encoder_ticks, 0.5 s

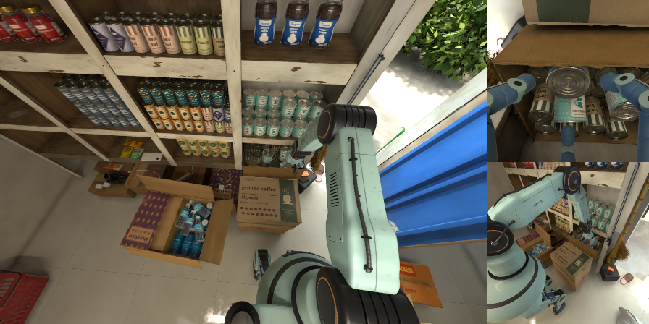R joints 4 63 88 -4 4 -59, 577 -49 232, 29 -3 -96, 49 86 12, 81, tips 0 -49 146, 42 24 147, -42 24 146. Torso joints 288. Base. Camera 40 213 1079, 52 2 -85, 4 -100 0
2096,2768,3053,2003,2097,1371,81,0,-49,146,42,24,147,-42,24,146,288,0,0,2048

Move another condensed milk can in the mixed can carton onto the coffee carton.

2101,2842,2894,2093,2264,1275,80,0,-48,146,42,24,147,-42,24,146,288,0,0,2048
